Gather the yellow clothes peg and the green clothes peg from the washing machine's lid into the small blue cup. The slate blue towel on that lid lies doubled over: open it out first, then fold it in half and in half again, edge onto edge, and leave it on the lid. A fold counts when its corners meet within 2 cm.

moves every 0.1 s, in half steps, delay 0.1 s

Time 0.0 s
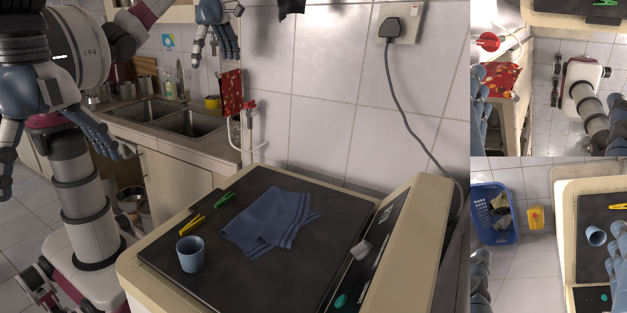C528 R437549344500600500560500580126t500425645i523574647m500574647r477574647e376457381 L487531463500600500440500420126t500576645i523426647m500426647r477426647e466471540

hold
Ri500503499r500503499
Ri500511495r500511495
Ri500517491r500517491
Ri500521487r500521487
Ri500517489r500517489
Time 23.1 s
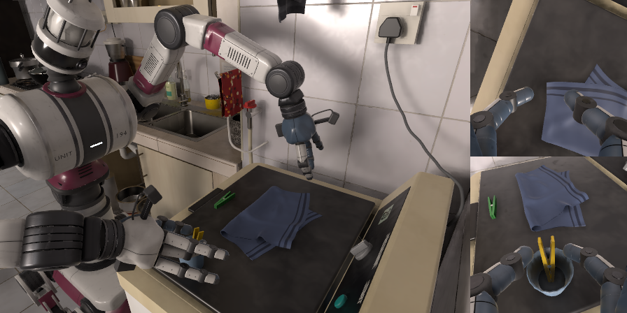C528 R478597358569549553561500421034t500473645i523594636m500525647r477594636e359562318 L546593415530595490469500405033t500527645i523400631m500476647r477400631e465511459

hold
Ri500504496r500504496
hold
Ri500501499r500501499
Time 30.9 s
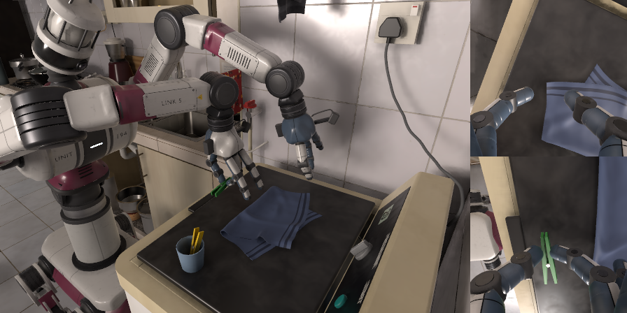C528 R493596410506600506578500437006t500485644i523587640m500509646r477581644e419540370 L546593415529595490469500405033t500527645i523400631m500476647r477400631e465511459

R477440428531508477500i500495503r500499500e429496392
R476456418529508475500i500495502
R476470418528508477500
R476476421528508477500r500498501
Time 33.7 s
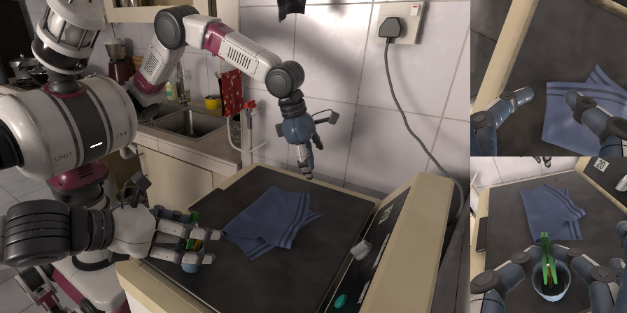C528 R477590357572542556561500421006t500485644i523578645m500509646r477578645e357576317 L546593414530595490469500405033t500527645i523400631m500476647r477400631e465511459

R499522501
R500514500
R500508500
hold
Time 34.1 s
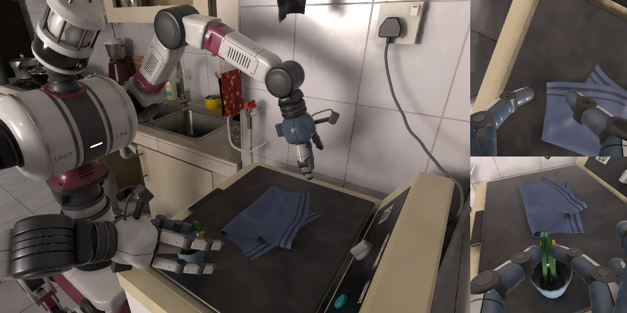C528 R477594357572542556561500421006t500485644i523578645m500509646r477578645e357577317 L546593415530595490469500405033t500527645i523400631m500476647r477400631e465511459

hold
hold
Rt500504499m500494498
Rt500501500m500499500
Rt500498500m500501500
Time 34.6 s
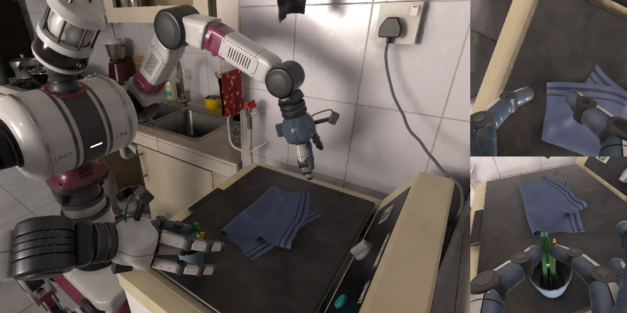C528 R477595357572542556561500421007t500484645i523578645m500509646r477578645e357577317 L546593415530595490469500405033t500527645i523400631m500476647r477400631e465511459

Rt500497500m500503500
Rt500496499m500504499
Rt500492500i500507497m500511500r500507496
Rt500489500i500515492m500513500r500514492
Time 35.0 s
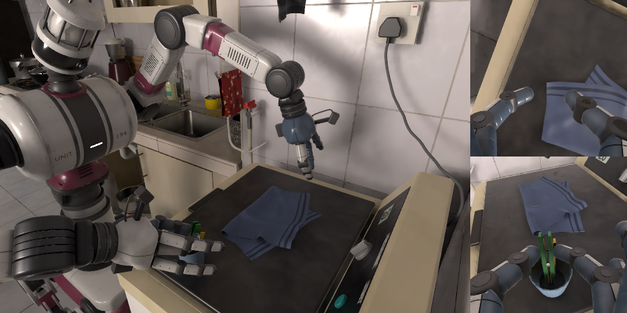C528 R477595357572542556561500421014t500481644i523578645m500513646r477578645e357577317 L546593415530595490469500405033t500527645i523400631m500476647r477400631e465511459

Rt500492500i500516490m500510500r500514492
Rt500497500i500514490m500505500r500513491
Ri500511492r500512492
Ri500507495r500510493
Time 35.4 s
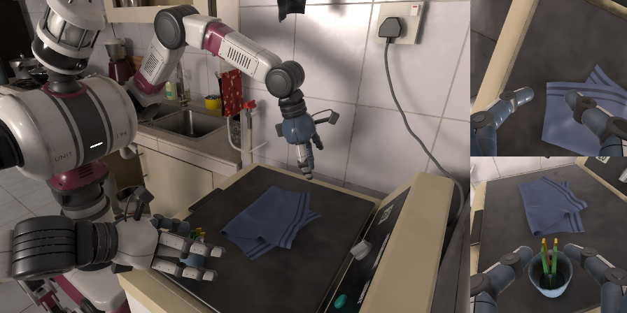C528 R477595357572542556561500421033t500473645i523596634m500524646r477594636e357577317 L546593415530595490469500405033t500527645i523400631m500476647r477400631e465511459

Ri500505496
Rr500503498
hold
R500492500
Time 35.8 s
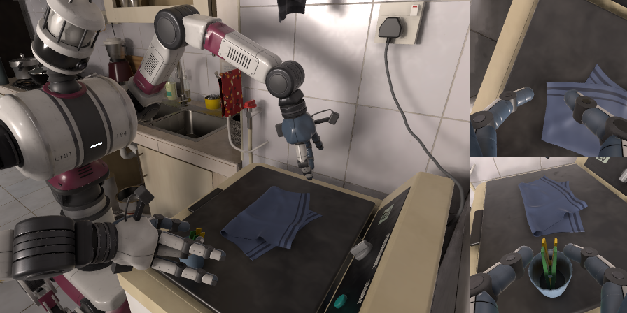C528 R477595357572542556561500421033t500474645i523602630m500524646r477601630e357577317 L546593415530595490469500405033t500527645i523400631m500476647r477400631e465511459

R500474500
R506456503499502501500
R514440505497508503500 L500502500
R527440512495516509500e526446505 L499504499
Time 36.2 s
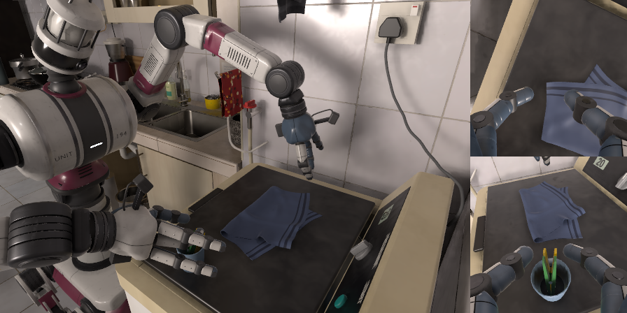C528 R479587357572543553559500420033t500474645i523602629m500524646r477602629e358571317 L546593414530595490469500405033t500527645i523400631m500476647r477400631e465511459

R541450518492524511500 L499506496500500503500
R551468522492530514500 L499506496
R556480523492532514500 L500506497500500503500
R556490523490532516500 L499504496501500501500
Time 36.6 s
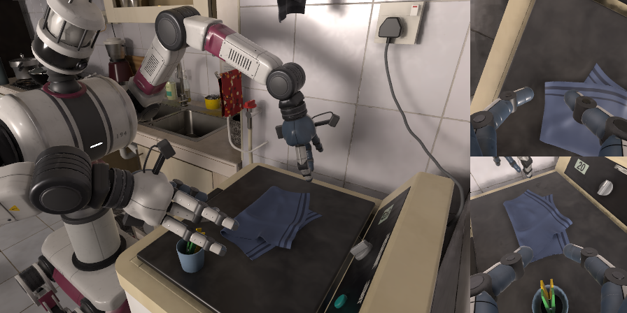C528 R489579361576553537543501410033t500474645i523602629m500524646r477602629e368556321 L546595414528596490469500405033t500527645i523400631m500476647r477400631e466512459

R556498520492532517500 L499506496503498503500
R556502520493532519500e566440544 L499508496
R557504522495532517500e572450550 L499508496500500503500
R557504522495532517500e573454557 L499506496500500503500
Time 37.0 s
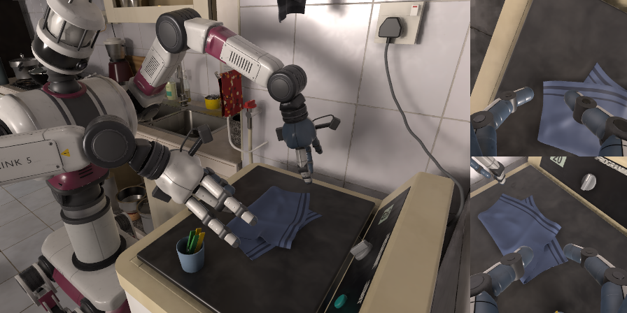C528 R499579365575563519524501403033t500474645i523602629m500524646r477602629e378546327 L546596413527596492470500405033t500527645i523400631m500476647r477400631e467513458

R556504520495534517500e575458564 L497506497500500503500
R554508522498534517500 L499506496500500503500
R553514520499532518500 L499506496500500503500
R551518519499532518500 L498508493501500504500
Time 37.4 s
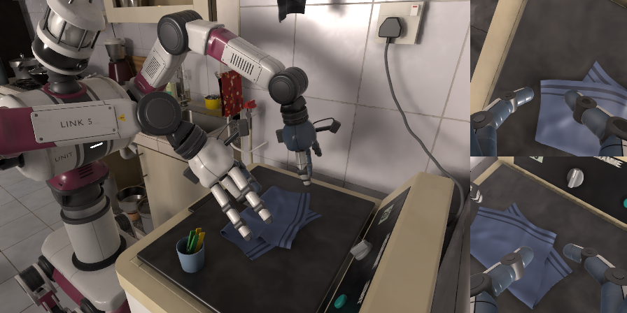C528 R511581368569572501501501400033t500474645i523602629m500524646r477602629e394538339 L545597412525597492470500405033t500527645i523400631m500476647r477400631e467514457

R547524517500532517500 L497510494
R544532518500532517500 L497512494501498504500
R541540515503532517500 L496512493501498504500
R538546512503532517500 L497514492501500504500
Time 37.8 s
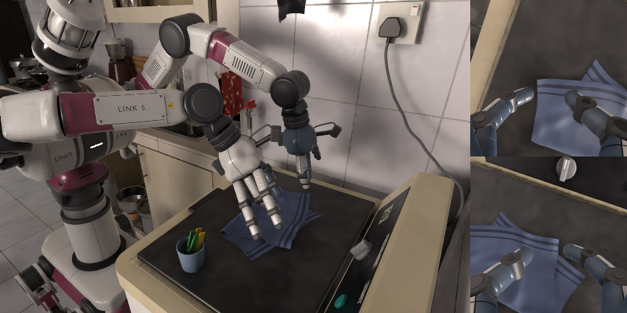C528 R520586372557581487478500402033t500474645i523602629m500524646r477602629e409537355 L545599411522597493471500404033t500527645i523400631m500476647r477400631e469516456

R533554509505530515500 L497514492503500506500
R526554508504526513500 L497514492502498507500
R518552504503522511500 L497512492
R511542503502516507500 L497508494500500503500
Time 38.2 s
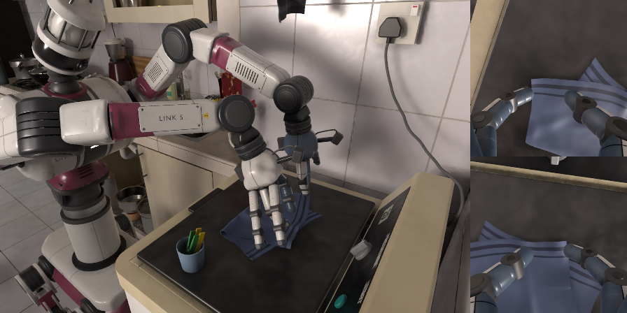C528 R527599373543588480457500410033t500474645i523602629m500524646r477602629e423547372 L544603409518598494471500404033t500527645i523400631m500476647r477400631e470520454

R509530503501512504500 L496506496500500503500
R504518501501508504500
R501508501 L501502499501500501500
hold
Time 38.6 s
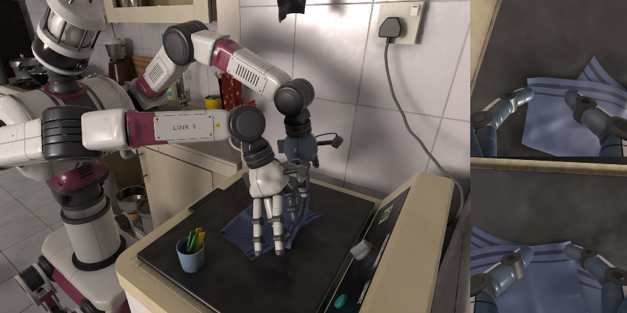C528 R528603373539589478451500413033t500474645i523602629m500524646r477602629e426551377 L543603409517598495471500404033t500527645i523400631m500476647r477400631e471520454

hold
hold
R500504500 L500504500
R500508500 L500508500
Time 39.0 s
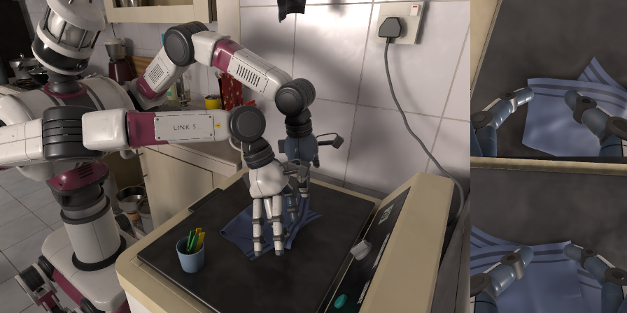C528 R528603373539589478451500413033t500474645i523602629m500524646r477602629e426551377 L543604408516599495471500404033t500527645i523400631m500476647r477400631e471521453

R501514499e500512494 L500514500
R501516499e500514494 L500516500
R500518500 L500518500
R499516501 L500518500
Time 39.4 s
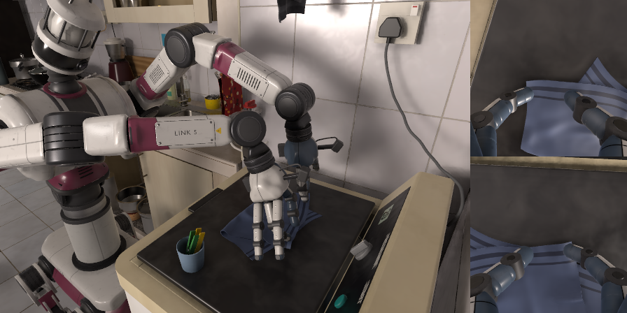C528 R528607373539589478451500413033t500474645i523602629m500524646r477602629e426553376 L544607408516599495471500404033t500527645i523400631m500476647r477400631e472522453

R500514500 L499516501
R501512499 L500512500
R500508500 L500508500
R500504500
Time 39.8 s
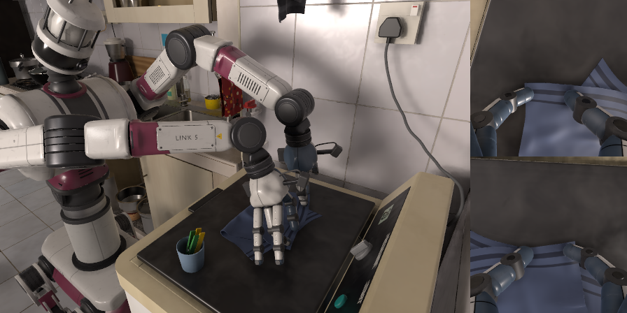C528 R528609373539589478451500413033t500474645i523602629m500524646r477602629e426554376 L543609408517599495471500404033t500526645i523400631m500476647r477400631e472523452

R500504500 L500504500
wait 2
Rt500500501 Lt500500501
hold
L500504500
R501504499 L500506500
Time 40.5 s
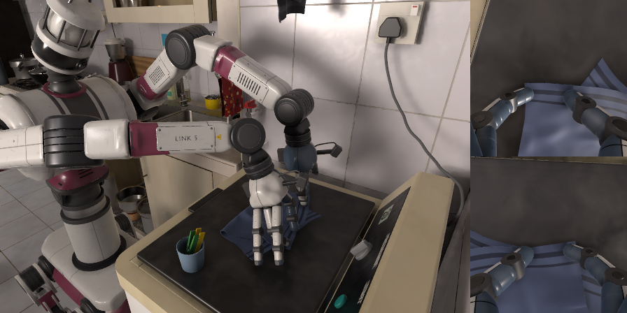C528 R528609373540589478451500413032t500474645i523602629m500524646r477602629e426554375 L543609408517598495471500404032t500526645i523400631m500476647r477400631e472523452

R503506497
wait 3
R503506500t500505500m500496500 Lt500495500i500498498m500505500r500498498
L501506499
R503508500t500505500m500496500 Lt500495500m500505500
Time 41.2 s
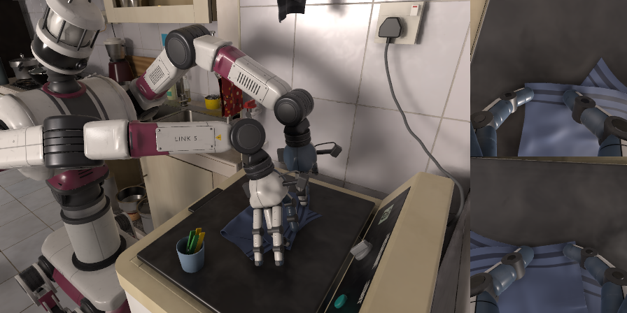C528 R528609373540589479452501413031t500474645i523602629m500524646r477602629e426555375 L543609408517598494471499404031t500525645i523400631m500476647r477400631e472523452

Rt500505500m500496500 Lt500495500m500505500
R501506499t500505500m500496500 Lt500495500m500505500
Rt500505500m500496501 Lt500495500m500505500
R500508497t500506500m500496501 L501508501t500495500m500505500
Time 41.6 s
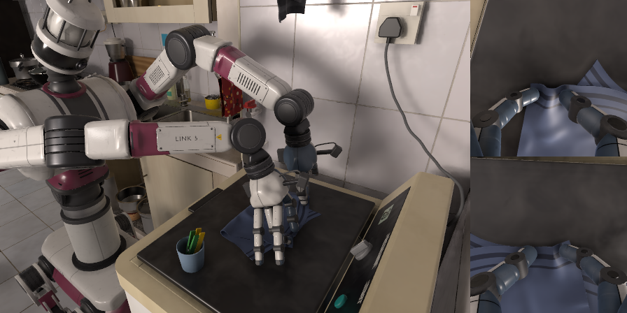C528 R528609374540589479452501413022t500478645i523602629m500518646r477602629e426555376 L543609408517598495471500404019t500520645i523400632m500483647r477400632e472523452

Rm500495500 Lt500495500m500505500
Rt500506500m500494500 L501506501t500495500m500505500
R501510496t500501499m500494499 Lt500494500m500505500
R501510496m500494500 L501508501m500505500
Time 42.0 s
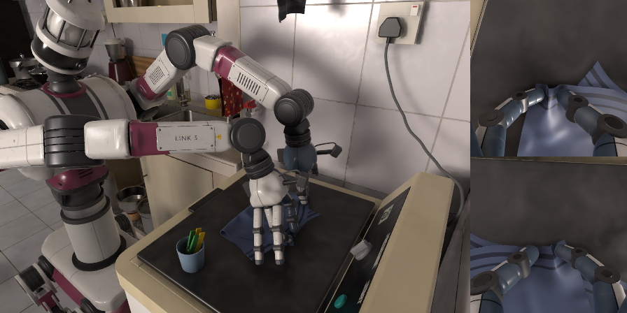C528 R528609374540589479452501413016t500480646i523602629m500513647r477602629e426554376 L543609408517598494471499404012t500518646i523400632m500488647r477400632e472523452

Rm500494500 Lt500493499m500505500
Rm500495500 Lt500492499m500506500
Rt500501500m500494500 Lm500506500
Rm500494500 L503508506t500497499m500506500
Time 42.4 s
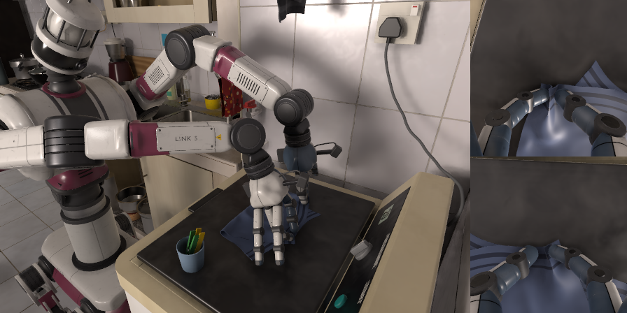C528 R528609374540589479451501413009t500479645i523602629m500506647r477602629e426555376 L543609407517598494471499404003t500515646i523400632m500495647r477400632e472523452

Rm500495500 Lt500490496m500510495
Rt500513495i500498502m500483490r500498502 L503508506t500477489i500501500m500528482r500501500
Rt500526489i500494505m500468477r500494505 Lt500466481i500503503m500539467r500503503
Rt500534482m500462465 Lt500464478i500505504m500542463r500505504
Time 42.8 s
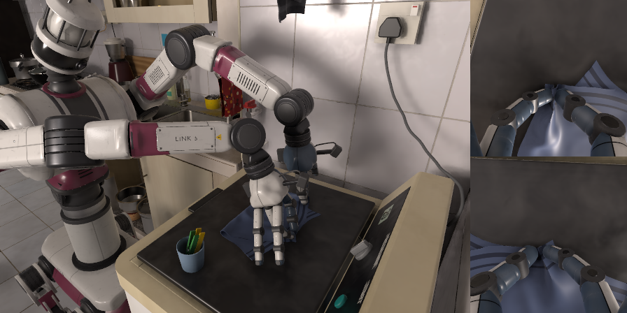C528 R528609374540589479452501413000t500480645i523602630m500497644r477602630e426555376 L543609408516598494471499404000t500515646i523402633m500498646r477402633e472523452

Ri500494505m500464467r500494505 Li500505504r500505504
Ri500494505r500494505 Li500505504r500505504
R503508497i500493505m500464468r500494505 L503508503i500505503r500505503
Ri500493505r500493505 L501508501
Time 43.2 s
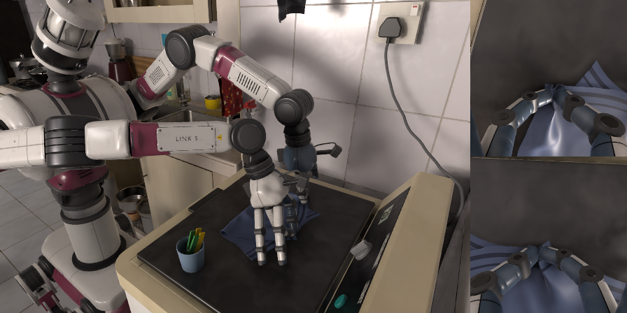C528 R528609374540589479452501413000t500481644i523595635m500497644r477596635e426555376 L543609408517598494471499404000t500515646i523407637m500498646r477407637e472523452

R503508500i500493504 Li500503502r500503502
R503510500i500493504 L501508501i500506503r500506503
Ri500494503 L500508500
R503510500i500494503r500497502 L501508499i500504502r500504502
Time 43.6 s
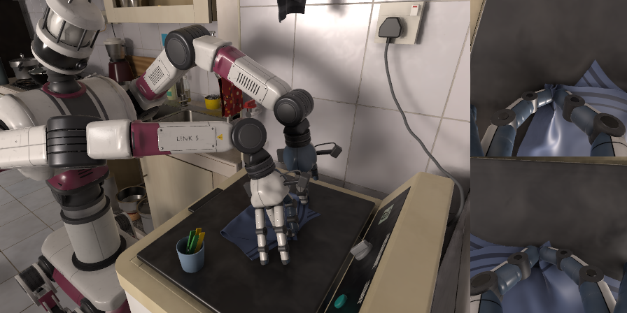C528 R528609374540589478451500413000t500481644i523587641m500497644r477591639e427555377 L543609408517598494471499404000t500515646i523412641m500498646r477412641e472523452

Ri500495503 L501510499i500505502r500505502
R503510503i500495502 L501510499i500505502r500505502
Rr500497502 L501508499
R504510501 Li500503501r500503501
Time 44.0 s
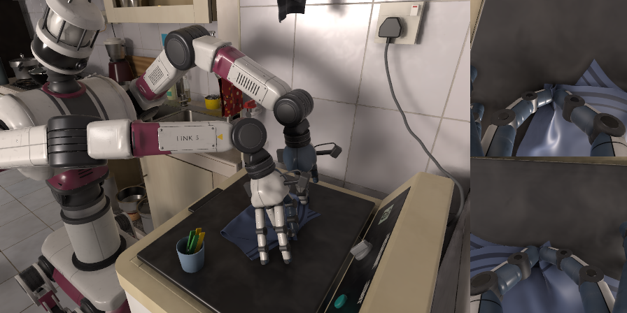C528 R528609374540589478451500413000t500481644i523580644m500497644r477591639e427555377 L543609407517598495471500404000t500514645i523419644m500498646r477419644e472523452

Ri500499500 L501508499i500502501r500502501
hold
R503510503
L501510499
hold
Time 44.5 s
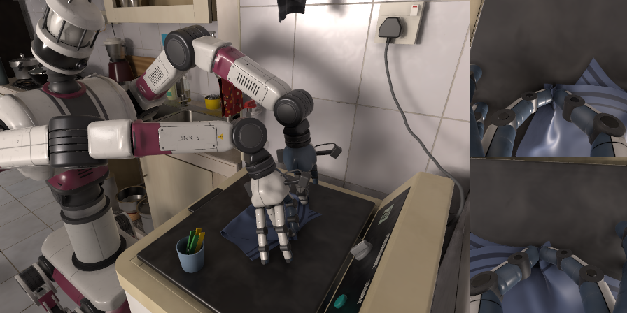C528 R529609374540589478451500413000t500482644i523577645m500497644r477591639e427555378 L543609407517598495471500404000t500514645i523422645m500498646r477422645e472523452

L501508499m500542464
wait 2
R496496501499500499500 L499494499
R489482503499498496500 L493482496501504501500
R472468498497498492500 L480468489501512501500
R455464492494496489500t500527487i500499501m500469475r500498501 L467462485500518503500t500469483i500501501m500536472r500501501
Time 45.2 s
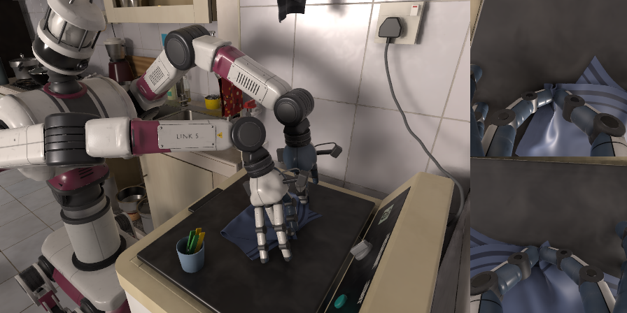C528 R528608374541588477452500412000t500481644i523577645m500497644r477589640e425552375 L542608407516599495470500405000t500515645i523422645m500498646r477422645e471522452

R452474490496496490500t500522491i500497502m500476483r500497502 L463472481501518504500t500475488i500504502m500530480r500504502
R459486488497496492500t500519492m500478485 L470484479501518504500t500480492m500522487
R470494491497498494500t500520491i500499500m500477484 L480494483501514504500i500502500r500502500
R477494495t500515494m500483489r500501499e481490476 L486494489501510501500i500499499r500499499
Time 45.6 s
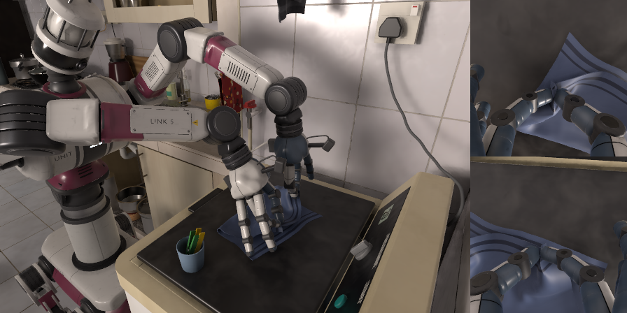C528 R518602372549583475454500411000t500481644i523575646m500498644r477586642e415538362 L535601403513599494457500410000t500514646i523426647m500497646r477426647e468518452

R490498499500498500500e491500486 L491496495i500497499r500497499
R497502497i500502499
Rr500499501 L500504500
Rr500497502
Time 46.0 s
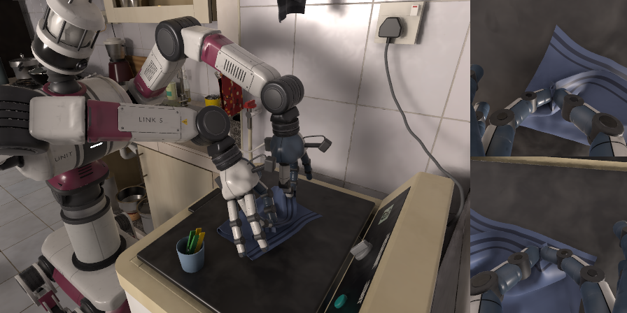C528 R516601372550583475455500411000t500481644i523576645m500498644r477587641e413538360 L533600402513599494454501411000t500514646i523423646m500497647r477423646e467518452

Rr500498501
Rr500501499
Rr500501499
R503504500r500499500 L501506501
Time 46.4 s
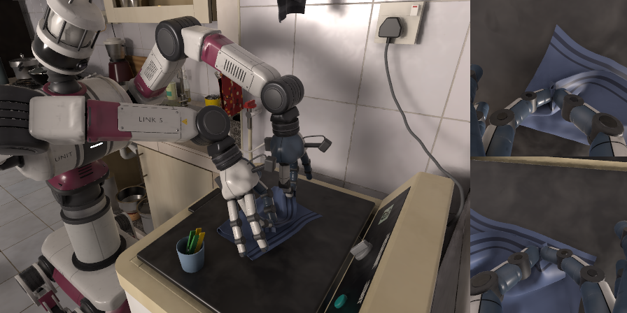C528 R516601372550583475455500411000t500481644i523577645m500498644r477585642e413538360 L533600402513599494454500411000t500514646i523423646m500497647r477423646e467518452

Rr500497501
Rr500496502
Rr500496502 L501502499
Rr500496502
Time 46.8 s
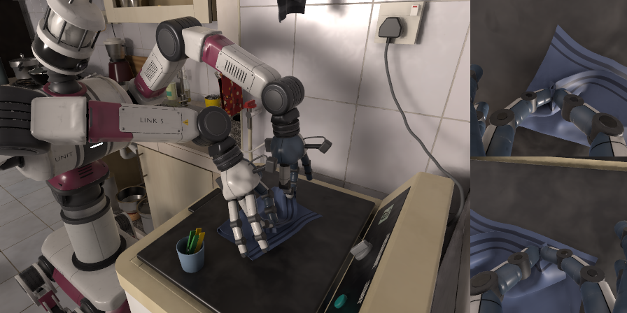C528 R516601372550583475455500411000t500481644i523577645m500498644r477582643e414538361 L533601402513599494454500411000t500514646i523423646m500497647r477423646e467518452

Ri500501500
Rr500497501
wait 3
R500496500 L499494501
R499480501499500499500e495486509 L499478501499500499500e490488502
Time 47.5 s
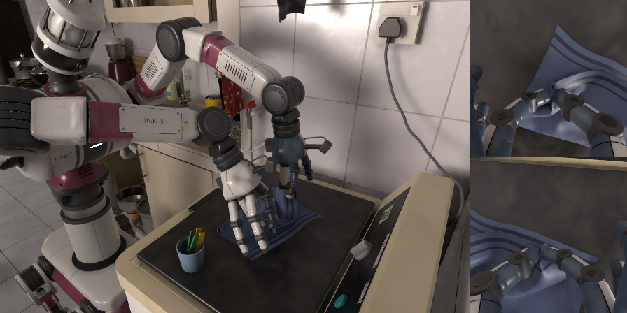C528 R516601372550583475455500411000t500481644i523578645m500498644r477577645e414538361 L533601402513599494454500411000t500514646i523423646m500497647r477423646e467518452

R499458501e488470519 L496460501e483480500
R496444504499500496500e485462524 L496444501499500499500e482476499
R494444503e485462527 L497442503e486478500
R500450500e488464530 L500450500500500500500e490480502
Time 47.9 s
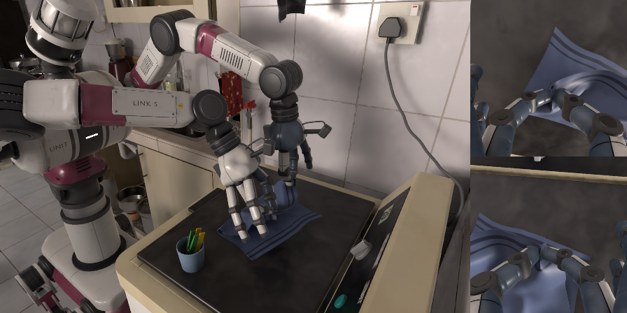C528 R516589373552582474455500411000t500481644i523578645m500498644r477577645e410531365 L533589402514599493455500411000t500514646i523423646m500497647r477423646e463513453

R501456499e492470528 L501458499e494484503
R500458500e493472527 L503460500e497486503
R501460499e495470526 L501460499e499486504
R501464499e496474524 L501464499e500488503
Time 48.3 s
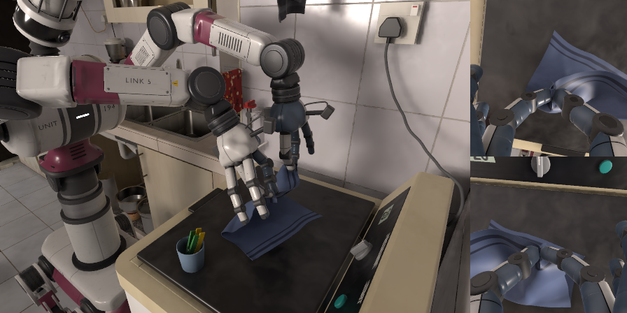C528 R516581372551582474455500411000t500481644i523578645m500498644r477577645e409526370 L533581402514599493454500411000t500514646i523423646m500497647r477423646e462510453

R501466499501500501500e498476523 L501466499e501488501
R501470499e498478520 L501470499e501488501
R500474500e499482518 L500474500500500500500e503492500
R501482499e500486511 L501482499e504494499
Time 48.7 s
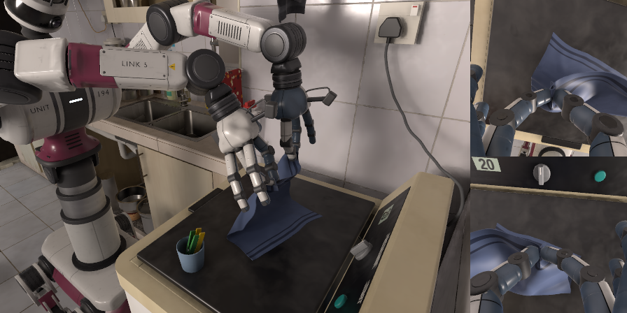C528 R516574372551582475455500411000t500481644i523578645m500498644r477577645e408520374 L533574402513599493455500411000t500514646i523423646m500497647r477423646e462508454

R501482499e500488511 L501484499501500501500e506496500
R501486499501500501500e502486513 L501486499e506494500
R500496500e503494508 L500496500e504496499
Le503500497
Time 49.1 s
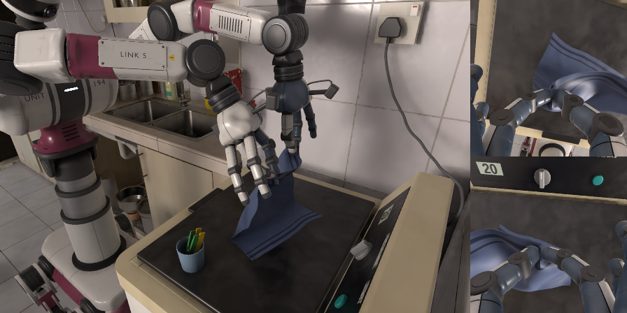C528 R516571372550583475455501411000t500481644i523578645m500498644r477577645e408517377 L533570402513599494454500411000t500514646i523423646m500497647r477423646e463506454

hold
hold
hold
hold
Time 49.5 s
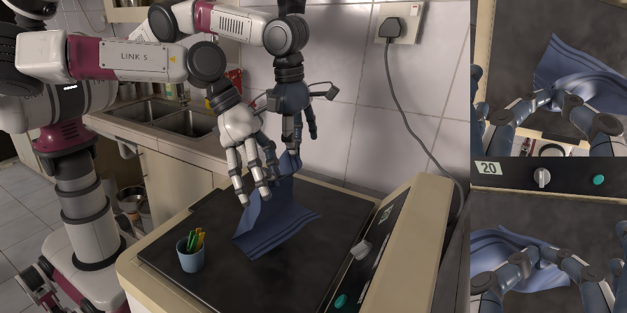C528 R516572372550583475455500411000t500481644i523578645m500498644r477577645e409517377 L533571402513599494455500411000t500514646i523423646m500497647r477423646e463507454

R489492503500500503500 L492492503500502500500
R477482506502500507500 L482482505500506500500
R463470512504498510500 L469468509499508499500
R455462515506498511500 L461464512499510499500
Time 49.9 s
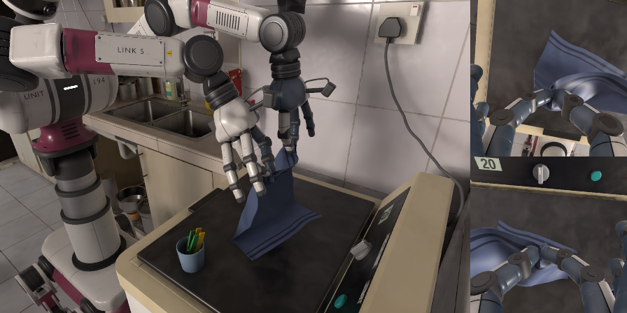C528 R513569373547585476455500411000t500481644i523578645m500498644r477577645e407515376 L531569402513599493452500412000t500514646i523423646m500497647r477423646e462503454

R447456518506498514500t500517494m500480488 L452458515499510499500
R440452522507498515500t500520492m500476484 L448454519500510500500
R435450527507498515500t500523489m500472480e471462481 L444450524500510500500t500480490m500525484
R434450528507498515500t500526487m500469476 L443450525500510500500t500476488i500499499m500530481r500499499
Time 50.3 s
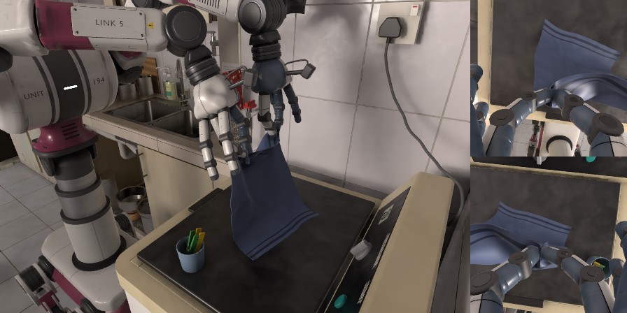C528 R501560377540590481456500410000t500482645i523578645m500498644r477577645e402506372 L521560406513599492446500416000t500514646i523423646m500497647r477423646e452489458

R436452530507500515500t500529485m500465471 L444452527501508501500t500473486m500533477
R438452532507500515500t500531483m500462467 L444452529501508501500t500471483m500537472
R440452537506498514500 L443452534500506503500t500468481m500540468
R439452538504498513500e473468496 L441454538501504504500t500466478m500543463
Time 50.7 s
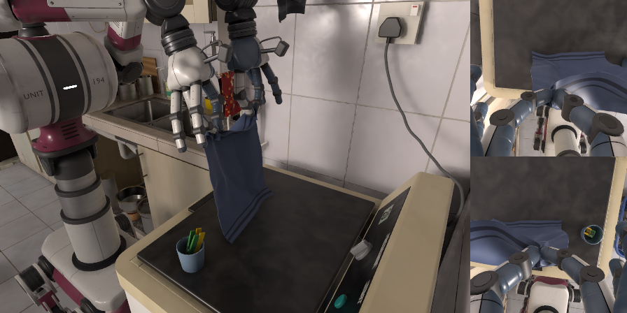C528 R488550384531594485457500410000t500482644i523578645m500498644r477577645e395498370 L509550412513599491441500419000t500514646i523422645m500497646r477422645e441476464

R440456537503500511500e473472496 L443456536
R446460536504500510500e476472499 L447460535503502503500
R454466533503500508500e479476502 L454466533m500543464
R461472529503500506500 L462472528503500503500
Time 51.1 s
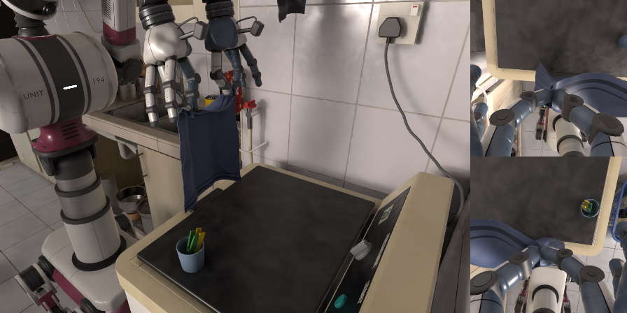C528 R476541392525596488457500409000t500482644i523578645m500498644r477577645e389491369 L497541420511599491439500420000t500513646i523422645m500497646r477422645e430467471

R472482520503500506500t500529484i500499500m500465470 L473482519t500468480i500501501m500541467r500501501
R483488512t500524489i500497501m500471479r500497501 L483488512503500503500t500471483m500538472
R494494506t500518492i500495502m500478486r500495502 L492494506t500476488i500504502m500531480r500504502
Rt500515494i500498501m500482489r500497501 Lt500482492m500523487
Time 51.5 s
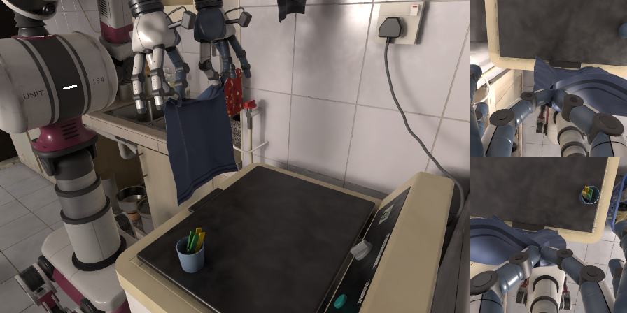C528 R471537396522597489457499409000t500482645i523576646m500498644r477576646e386487370 L492537424510599493440500420000t500513646i523423645m500497646r477423645e424464475

Ri500501500r500501500 Li500502500r500502500
R500500500 Li500499499r500499499
Ri500502499
Rr500501499 Li500498499r500498499
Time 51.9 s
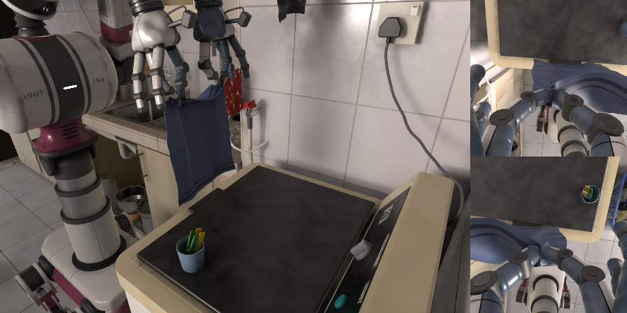C528 R471537396522597489458499409000t500482645i523576646m500499645r477576646e386487370 L492537424510599493440500420000t500514646i523425646m500497647r477425646e424464475

Li500498500r500498500
R497496500r500501499 L500496500
Ri500501500 Li500499500r500499500
hold
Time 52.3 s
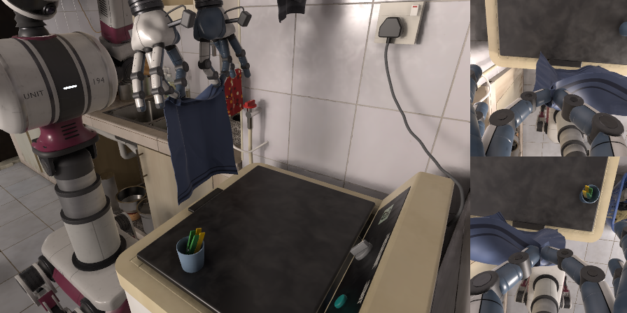C528 R470537396522597489458500409000t500482645i523577645m500499645r477577645e385487370 L492537424510599493440500420000t500514646i523422645m500497647r477422645e424464475

hold
hold
hold
hold
